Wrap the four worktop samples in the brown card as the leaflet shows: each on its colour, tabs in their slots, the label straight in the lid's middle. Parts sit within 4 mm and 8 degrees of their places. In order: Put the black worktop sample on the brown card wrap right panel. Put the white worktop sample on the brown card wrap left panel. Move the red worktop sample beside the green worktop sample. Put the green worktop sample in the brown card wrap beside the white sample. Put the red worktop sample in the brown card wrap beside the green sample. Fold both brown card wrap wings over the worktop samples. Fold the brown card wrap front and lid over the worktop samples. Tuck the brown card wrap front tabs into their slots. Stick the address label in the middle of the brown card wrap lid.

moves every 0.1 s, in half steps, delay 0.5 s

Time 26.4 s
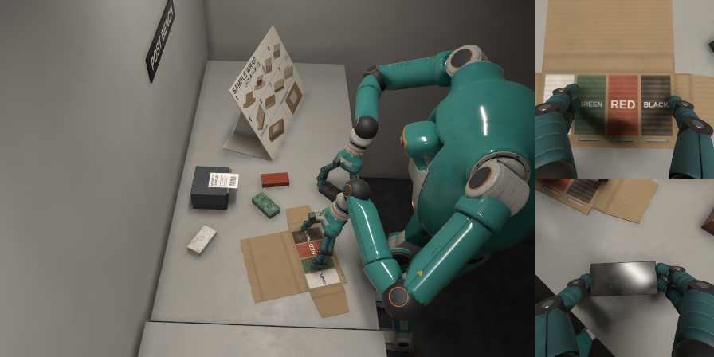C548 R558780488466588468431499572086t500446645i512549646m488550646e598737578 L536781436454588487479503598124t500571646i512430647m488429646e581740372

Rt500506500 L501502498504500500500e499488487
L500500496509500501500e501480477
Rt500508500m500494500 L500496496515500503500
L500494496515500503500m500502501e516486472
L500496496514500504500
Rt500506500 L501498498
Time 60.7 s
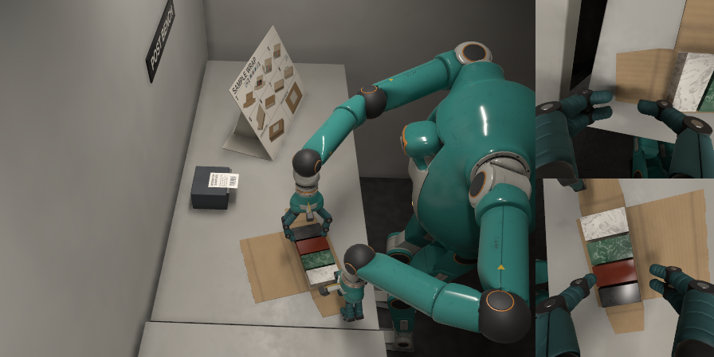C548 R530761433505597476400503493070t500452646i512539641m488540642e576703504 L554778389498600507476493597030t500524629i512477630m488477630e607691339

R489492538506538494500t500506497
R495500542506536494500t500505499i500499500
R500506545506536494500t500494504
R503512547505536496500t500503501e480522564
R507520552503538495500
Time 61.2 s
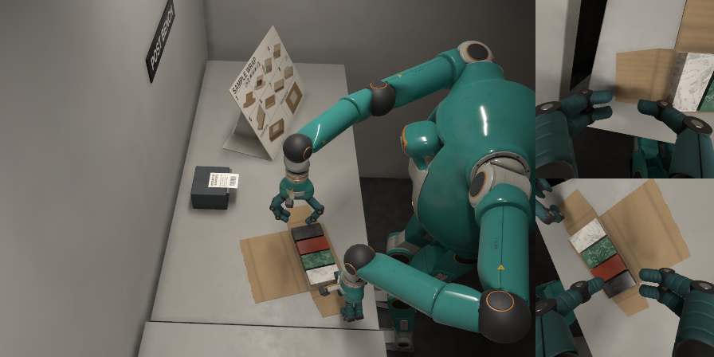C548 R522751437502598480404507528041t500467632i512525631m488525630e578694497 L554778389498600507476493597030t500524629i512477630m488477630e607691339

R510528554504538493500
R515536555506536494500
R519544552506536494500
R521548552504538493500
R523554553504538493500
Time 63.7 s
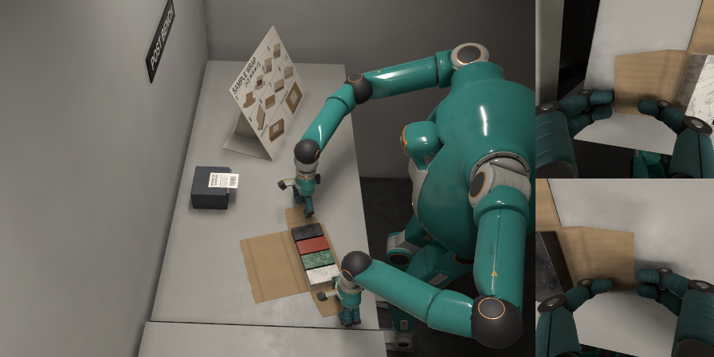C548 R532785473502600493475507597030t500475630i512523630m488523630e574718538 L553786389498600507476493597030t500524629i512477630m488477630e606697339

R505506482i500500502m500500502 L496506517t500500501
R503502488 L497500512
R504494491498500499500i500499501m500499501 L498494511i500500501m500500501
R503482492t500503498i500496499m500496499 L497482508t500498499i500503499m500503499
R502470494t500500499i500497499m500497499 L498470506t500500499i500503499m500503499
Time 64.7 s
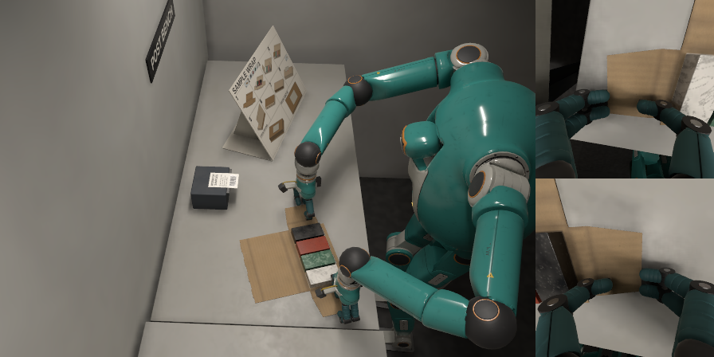C548 R533783471502600494476507597032t500477629i512526631m488526632e574718536 L553784391499600506475494597032t500523629i512474631m488474631e604699340

R506486480t500499500i500495499 L496486521t500501500i500503498m500504498
R502498497497500498500i500496499 L500498504504500500500i500501500m500502500
R497508515494500498500t500498500i500499500m500499500 L504508486509500501500t500502500i500499500m500499500
R495516526489500498500 L506516475512500503500i500499501m500499501
R493522529486500496500t500498500i500502500m500503500 L506520473514500504500t500502501i500497501m500497501
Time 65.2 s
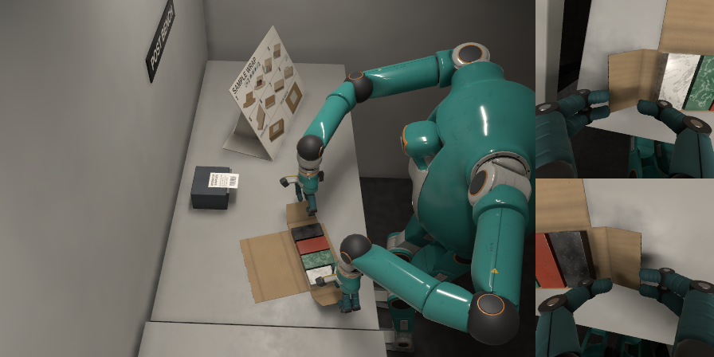C548 R534775468502600493476507597032t500476630i512525631m488525631e573714535 L552776394498600506475494597032t500524629i512475631m488475631e604695340

R493528522483500496500t500498500i500504501m500504501 L505526477514500504500t500502500
R496532514483500496500t500497500i500505501m500505501 L503532485514500504500t500503500i500496500m500496500
R500528500488500497500i500505501m500504501 L500528500512500503500
R503520488492500497500t500498500m500503500 L497520512509500501500t500503500i500497500m500497500
R506510475t500497500i500504500m500504500 L495510523504500500500t500503500i500497500m500497500
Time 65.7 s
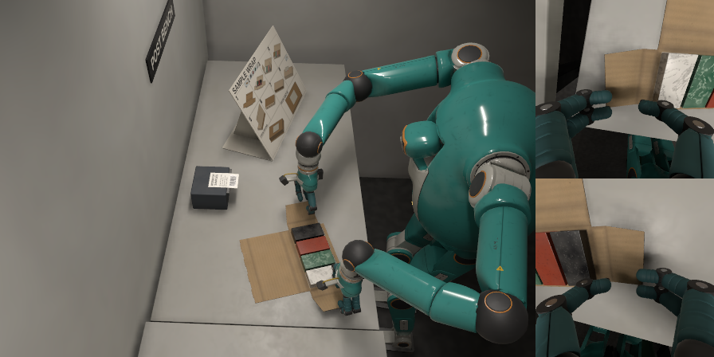C548 R533776470503599488476513596031t500474630i512522630m488522630e573715538 L552777392497599513476487596032t500526629i512477630m488476630e606692339

R508502469 L492502531t500503500i500497500m500497500
R509492468t500495502i500505502m500506502 L493494533t500505502i500495502m500495502
R509486468t500497500i500502500m500503500 L493486533t500503500i500497500m500497500
R508478469t500494505i500507506m500506506 L492478531t500505506i500494506m500494506
R507472471t500496504m500505505 L492470528t500504505i500495506
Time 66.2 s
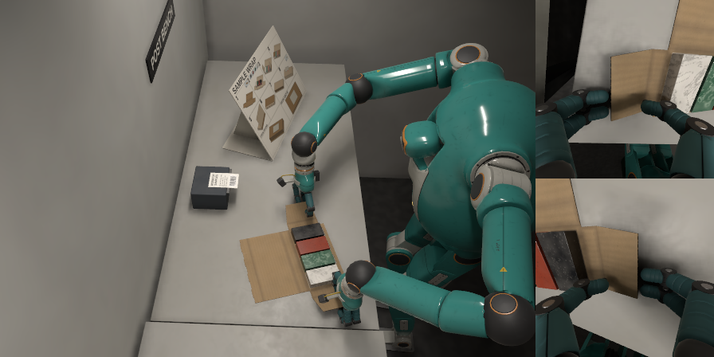C548 R533782470506597477476524594039t500471630i512528631m488527631e576721543 L553783392494597523476476594040t500529629i512472631m488472631e609692338

R506466473t500493510i500504508m500503507 L494466527t500507510i500497507m500497508
R508464472t500498504i500503505m500502504 L494466527t500502503i500497504m500497504
R508468472t500493509i500507510m500507510 L493470529t500505508i500493510m500493510
R507474471t500498502i500504505m500503505 L493474529t500502502i500496505m500496505e481502507
R508486469t500494506i500505508m500503508 L494484532498502499500t500506507i500497508m500496508
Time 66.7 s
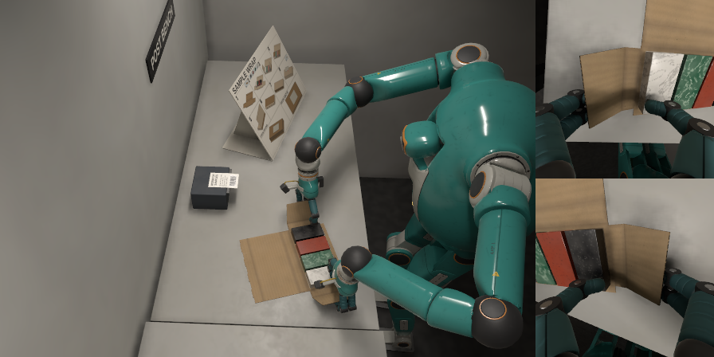C548 R535779462506597477476524594052t500465632i512535634m488535634e575720537 L550780401494597523476476594052t500535632i512465634m488465634e606697339

R509496468504500500500t500499501i500502504m500501504 L493496533497500498500t500503502i500499504m500498504
R508504469508500503500t500497503i500504504m500504505 L492506531494500498500t500505503i500496505m500496505
R507512474508500503500t500497502 L494512525494500498500
R503510485t500497501 L496510514496500500500m500499501
R500504496i500499500m500499500 Li500501500m500501500
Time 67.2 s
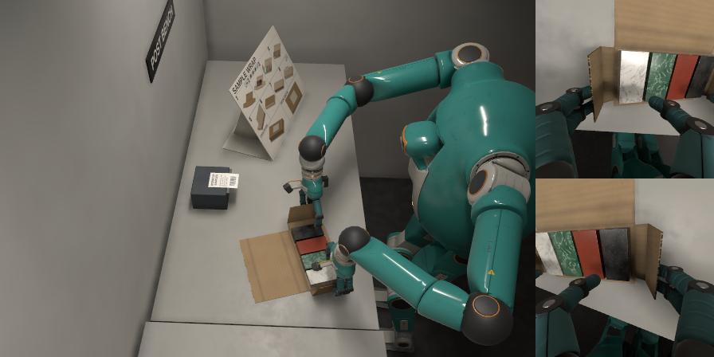C548 R537770454506597477476524594070t500458642i512545645m488544645e573715532 L548771408494597523476476594069t500542642i512456645m488455645e602697341

Ri500498499m500498499 Li500502499m500502499
Ri500497498m500497498 Li500502498m500503498
Ri500497498m500497498 Li500503498
Ri500497498 Li500503498m500503498
Rm500498498
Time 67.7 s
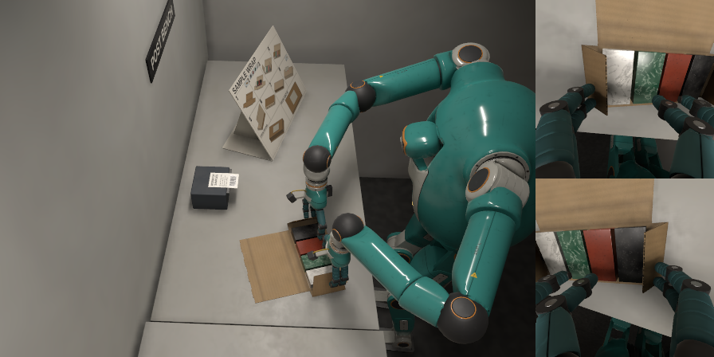C548 R539772448505598482476519595080t500453646i512550650m488549650e573714524 L547773414495598518476481595080t500547645i512450650m488450650e595705344

Ri500498499m500498499 Li500502498m500502498
R499500502i500498499m500498499 L498500499m500502499
R497500512496500500500 L480502483504500500500
R494504525489500498500 L460502462511500502500i500501500
R491516532488502497500m500499500 L459514457512500503500
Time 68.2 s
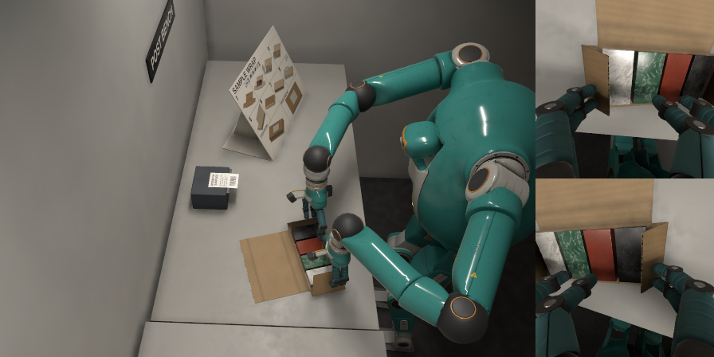C548 R539772448505598481476519595077t500453645i512547647m488547647e573714524 L547773414495598518476481595077t500547645i512453647m488453647e595705344

R492526531491500496500 L471526460509500504500i500500501
R495530518492500497500m500500501 L486530474508500503500
R498526506494500498500i500501500m500501500 L495526492506498502500m500500501
R502514494 L498516506
R503504488i500501501 L497504512
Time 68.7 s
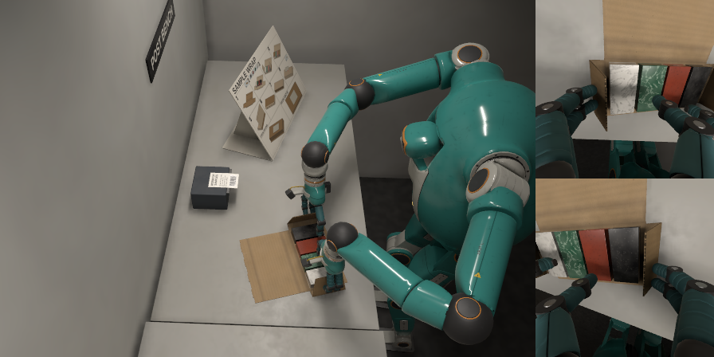C548 R538772451506597477476524594076t500453645i512545646m488545646e573715528 L542773409494597523476476594076t500548645i512454646m488454646e597704343

R505494482 L495494518
R505488477 L495488523i500501500m500501500
R506488473502500501500i500497500m500497500 L494488527498502499500m500503499
R508490469i500495500m500495501 L492492531i500505500m500505499
R507494474500500500500i500492500m500492501 L493496526500500500500m500508500
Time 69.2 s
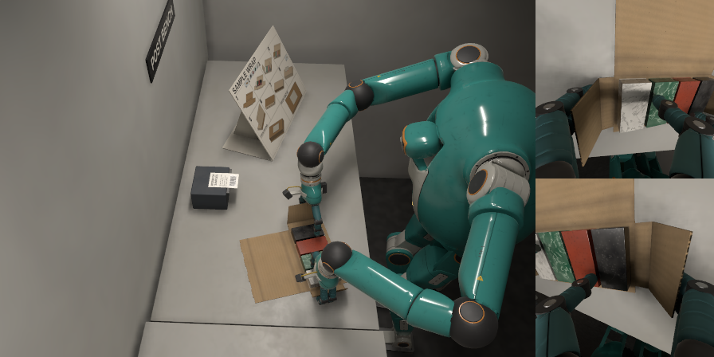C548 R537778454507596472477529593077t500453645i512547646m488547646e574720533 L539779405493596528476471593077t500548645i512454647m488453647e599706342

R505496482500500500500i500489501m500489501 L495496518i500511501m500511500
R504488491i500487501m500487501e503500492 L496488509502500501500i500513501m500513501
R502474494498498499500i500487501m500487501e500494500 L497476505i500514501m500514501
R502464489i500489500m500489500 L493464510502502501500i500511501m500512501
R505460482i500493500 L491460518i500507500
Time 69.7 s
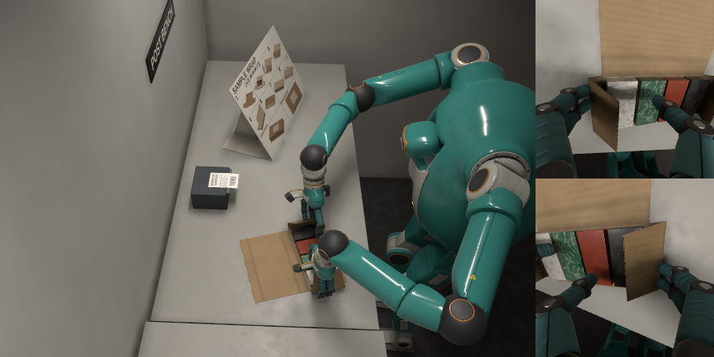C548 R538775449506596474477527594084t500453645i512554646m488554646e574718528 L537776410494597525476474594084t500547645i512446646m488446646e595708345

R508472469498502503500i500496500m500497500 L488472530502500501500i500503500m500504500
R509494463497502508500i500502500m500502500 L491494537504500500500i500498500m500497500
R512514467497504512500i500506500m500505500 L492512531507500500500i500495500m500494500
R509522475495506518500t500498500i500509500m500509500 L493520522508500503500i500494500
R507524485496506521500t500497500i500509500m500510500 L498524511508500503500i500495500m500496500
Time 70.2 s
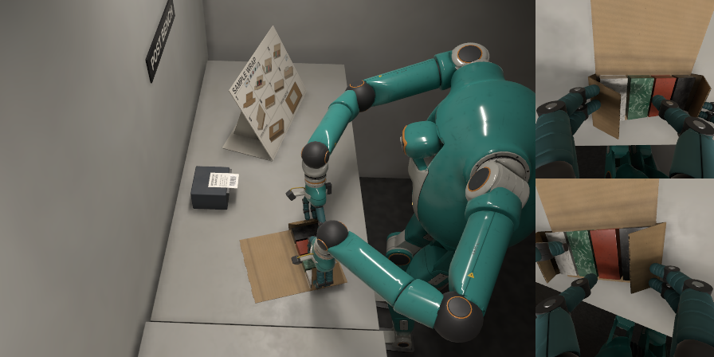C548 R539769447507597475477526594071t500453645i512541647m488541647e573715526 L536770413493597525476474594071t500547645i512459647m488459647e593706345

R505520492495506523500t500498500i500504500 L501524503506500502500i500496500m500498500
R505512492496506524500t500494500i500507499m500511499
R507506490500506526500t500497500i500503500m500507500 L500506500i500497500m500499500
R505508489502506530500t500492500i500509500m500513499
R505508489504508531500t500499500i500501500m500507500 Li500496500
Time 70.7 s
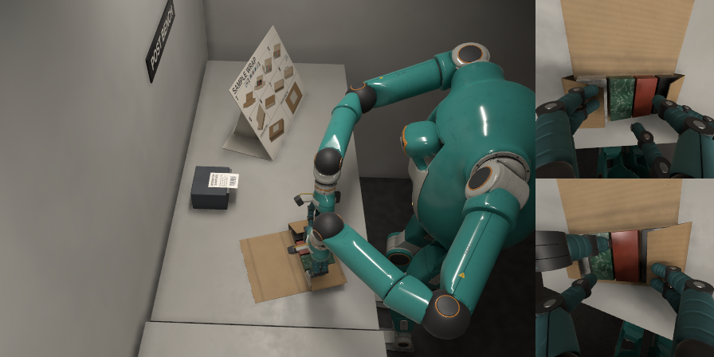C548 R541770439495596472477526594077t500452645i512546647m488545647e574715523 L534770420492595530477469592075t500548645i512455647m488456647e590710348

R505510489505506532500t500491500i500508500m500514499 Lm500498500
R505512489507504533500t500499500i500501500m500507500
R503514488508504531500t500491500i500509500m500513499
R502514489510504528500t500498500i500502500m500505500
R502512489511502524500t500492500i500508500m500509500 Lm500498500
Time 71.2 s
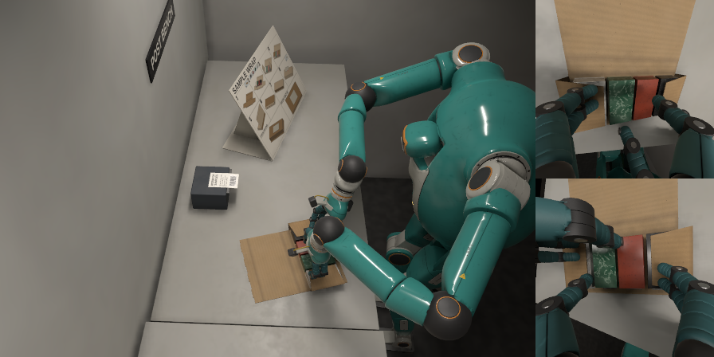C548 R543771436469591473476520595093t500445645i512554647m488556646e574716526 L534772420492595531477468592075t500547645i512455646m488455646e590711348

R501512491511500519500t500497500i500503500m500502501 Li500495500m500497500
R501510491510500514500t500494500i500506500m500504501 L499502497
R501508491509500508500m500500501 L500498496500504500500t500499500
R502506494507500504500m500498501 L503482492500512500500
R500506500m500495501 L502466489502518501500i500498500m500499500
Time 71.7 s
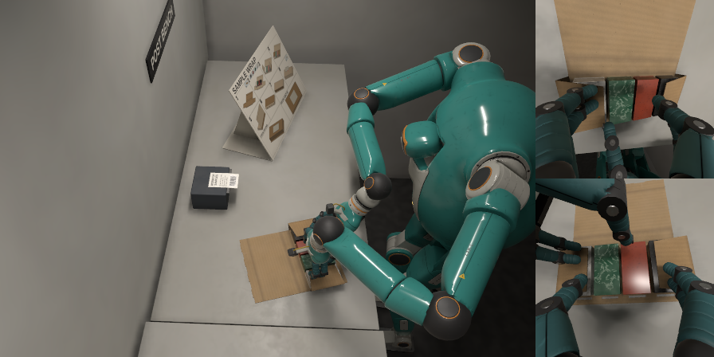C548 R544773433444581482476505597109t500438646i512560647m488570645e575716518 L534772420492595531477468592075t500547645i512455646m488455646e590711348

Rm500494501 L499462490500522500500t500496500i500505500m500504500
R500508500t500503501i500498501m500497502 L495470492498526499500t500499500i500503500m500503500
Rt500507502i500496501m500495502 L487478491498528499500t500499500i500502500m500502500
Rt500509502i500494501m500494503 L476486489498530499500t500494500i500505500m500506500
Rt500510502i500494501m500492503 L465492487498530499500t500499500i500502500m500501500
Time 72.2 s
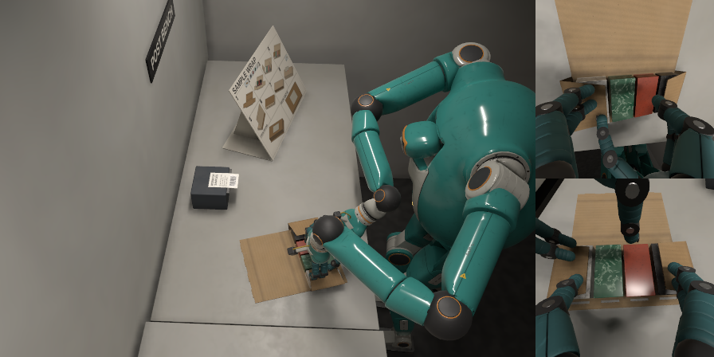C548 R544775431436576488476495597122t500432645i512567647m488574646e576716511 L534769419494595531482468593078t500547645i512450646m488452646e590710348

Rt500510502 L457492486497532501500t500496500i500504500m500504500
Rt500508502 L450494485496534502500t500502500i500501500m500499500
Rm500493502 L451496483496536502500t500498500i500504500m500502500
Rt500505501i500501500 L456500483494538501500t500501500i500501500m500499500
Rt500504501i500502500m500495502 L459504486494538501500t500496500i500504500m500504500
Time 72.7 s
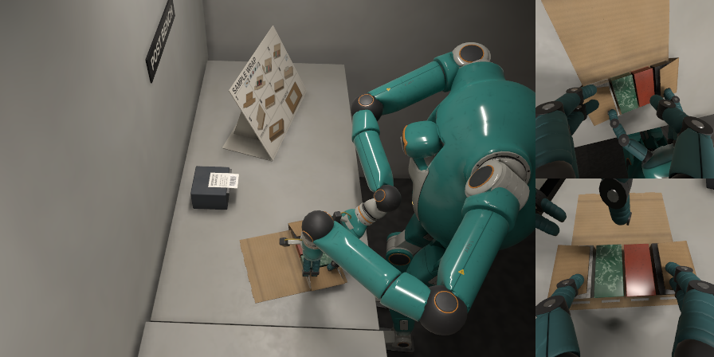C548 R544775431436576488476496597117t500433646i512563648m488572646e577716511 L531763417502595530506469595070t500543645i512455646m488457646e587707349

Rt500503500m500496501 L470506488496532502500t500499494i500502494m500502494
Rt500502500i500503499 L479504491498524503500t500495500i500504500m500504500
L485504493498520503500t500488498i500509499m500509499
Rt500501501m500497501 L485506493496520502500t500500496i500501495m500501495
Ri500502500 L479508491496526502500t500502498i500499498m500499498
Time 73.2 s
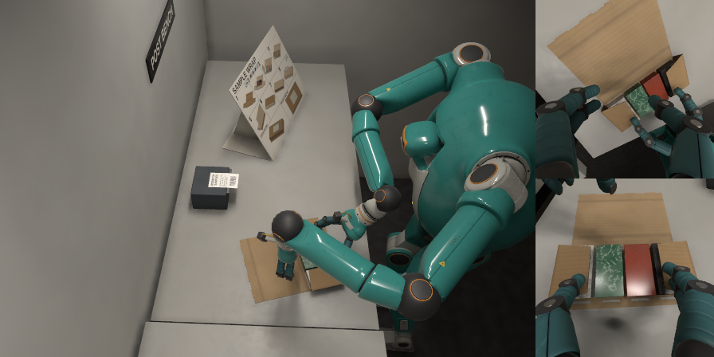C548 R544775431436576488476495597114t500435646i512560648m488571647e577716511 L519762412511596525537473589067t500542645i512458646m488458646e578709357

Rt500500501m500498500 L474512488495534504500t500509498i500495497m500495497
L472516489494538506500t500501495i500499495m500499495
Rt500503501i500499500m500497501 L472518489494536506500t500497499i500502499m500502499
Rt500504501i500498500m500496502 L470520490496536507500t500501500i500501497m500501497
Rt500505501 L470522490496534507500t500499496i500504493m500504493
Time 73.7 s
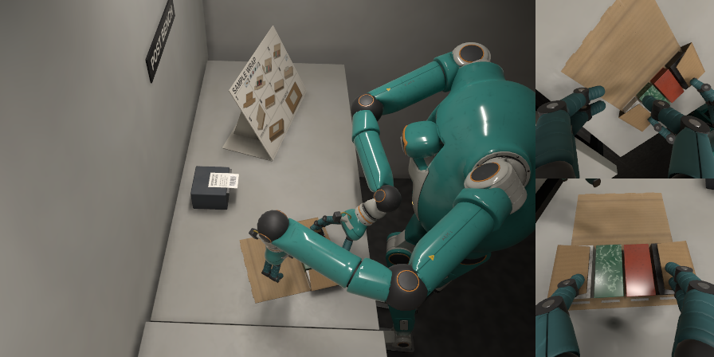C548 R544775431436576488476495597117t500434646i512563647m488571647e577716511 L514764410514597519557476578052t500534641i512465642m488466642e572710363

L471526493496532507500t500499494i500503493m500503493
Ri500499500m500495501 L470526495496530507500t500497493i500503493m500503493
L471528498497528508500t500497496i500503497m500503497
L471528500497524508500t500498496i500505498m500505498
L473528502496522509500t500498497
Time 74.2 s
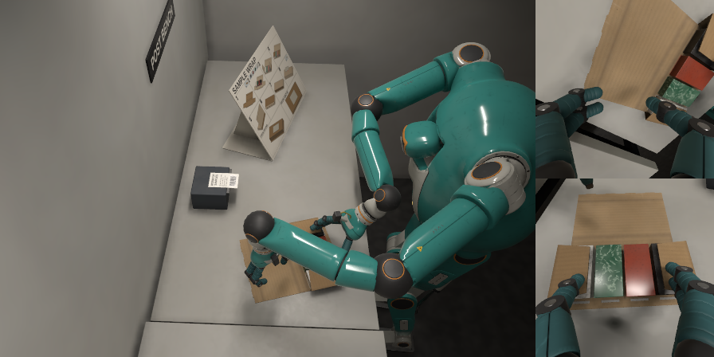C548 R544775431436576488476496597117t500434646i512563648m488571647e577716512 L506768407514598510582483555057t500538640i512464639m488464639e567710370

Rt500502500i500501500m500496501 L473526504496522509500t500497498
Ri500502500m500497501 L483518504498514506500t500496499
Rt500501500m500498501 Lt500496500
Rt500501500i500502499 L498502499t500498500i500503499m500502499
Lt500499500i500501500m500501500
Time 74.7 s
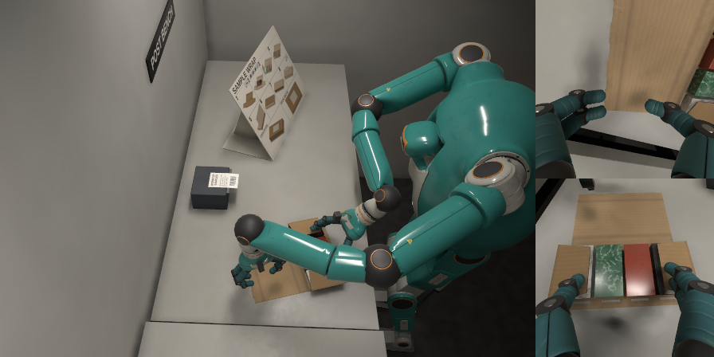C548 R544775431436576488476495597115t500434646i512562648m488571646e577716511 L499775406510599503594489533047t500534631i512470631m488470631e563712376

L500502500m500500501
R499506502t500500501i500501500 L502514501i500499501m500499501
R500504500m500499500 L502528501500502500500
Ri500501500 L501532503
Rt500501500i500499500m500498501 L500526500
Rt500503500i500498500m500496501 L500522500
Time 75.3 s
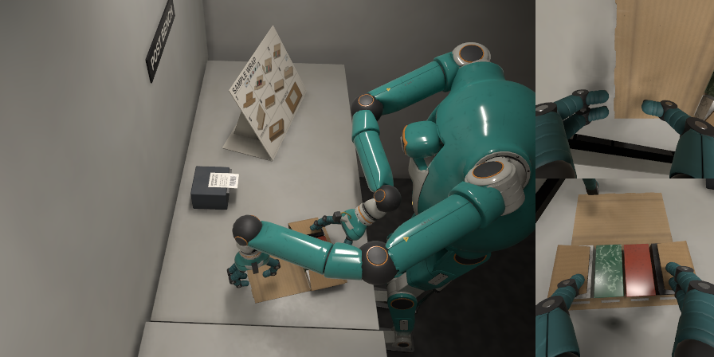C548 R544775431436576488476495597117t500434646i512564647m488571646e577716511 L496778406507600502597493525040t500530629i512473630m488473630e562713379

Rt500504501 L502522501
L502518501
Rt500502500m500497501 L501514498
Rt500501500i500501500m500499501 L506514499
L511512502
